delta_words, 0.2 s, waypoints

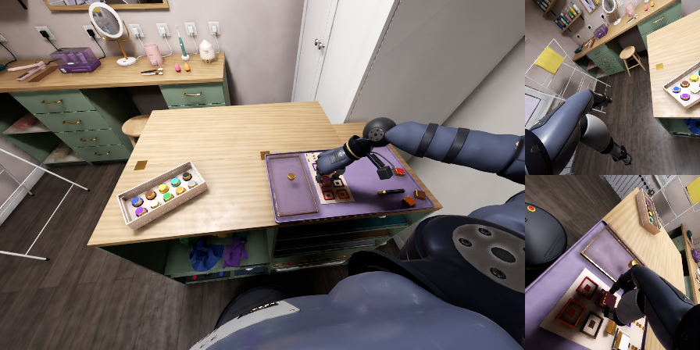R 219 493 371, 14 98 16, -98 15 -9, 13, tips 15 26 124, 15 64 125, 7 45 63, -10 43 56, -22 42 51. L -514 224 73, 0 100 0, 60 0 -80, 96, tips 15 12 123, 21 -106 124, 4 -106 125, -13 -107 122, -28 -104 102. Camera 533, 0 78 62, 100 0 0

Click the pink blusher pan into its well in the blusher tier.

R left 1 down 3 near 1 close 13t501516496i502485495m500500500r500499500l501500500 L right 0
